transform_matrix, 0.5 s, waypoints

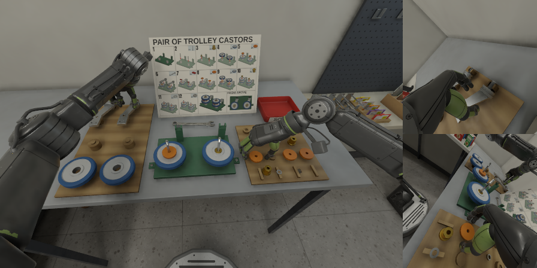R 425 -181 21, 0 2 -100, 10 99 2, 56, tips 15 11 124, 24 82 125, 6 82 125, -10 41 66, -22 38 59. L 646 296 57, 1 1 -100, -30 -95 -1, 44, tips 15 -17 124, 24 -76 125, 6 -76 125, -10 -40 66, -21 -39 60. Base. Head 0 48. Camera 102 -1 488, 67 0 -75, 0 -100 0
right matrix: -0.995 0.104 0.001 0.425 0.104 0.994 0.018 -0.181 0.001 0.018 -1.000 0.021; gripper: 0.056; thumb: 0.015 0.011 0.124; index: 0.024 0.082 0.125; middle: 0.006 0.082 0.125; ring: -0.010 0.041 0.066; little: -0.022 0.038 0.059
left matrix: 0.954 -0.299 0.010 0.646 -0.299 -0.954 0.009 0.296 0.007 -0.011 -1.000 0.057; gripper: 0.044; thumb: 0.015 -0.017 0.124; index: 0.024 -0.076 0.125; middle: 0.006 -0.076 0.125; ring: -0.010 -0.040 0.066; little: -0.021 -0.039 0.060
base: 0.000 0.000 0.000
head: 0.001 0.839

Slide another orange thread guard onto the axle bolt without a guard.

right gripper: 0.038; thumb: 0.015 0.020 0.124; index: 0.024 0.073 0.125; middle: 0.006 0.072 0.125; little: -0.021 0.038 0.059
left matrix: 0.954 -0.299 0.010 0.646 -0.299 -0.954 0.009 0.296 0.007 -0.012 -1.000 0.058; thumb: 0.015 -0.018 0.124; index: 0.024 -0.077 0.125; middle: 0.006 -0.075 0.125
head: 0.004 0.837
